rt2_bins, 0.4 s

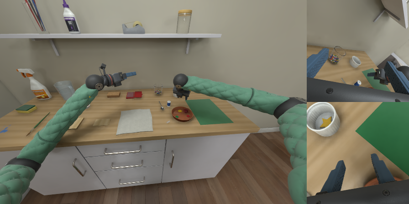R 804 -290 995, 44 -34 -83, -59 -81 1, 52. L 807 92 1177, 66 -75 -7, -65 -62 44, 110. Camera 152 -8 1407, 83 -7 -56, -9 -100 0

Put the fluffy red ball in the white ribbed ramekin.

0 71 136 126 118 110 106 135 128 128 128 128 128 128 0
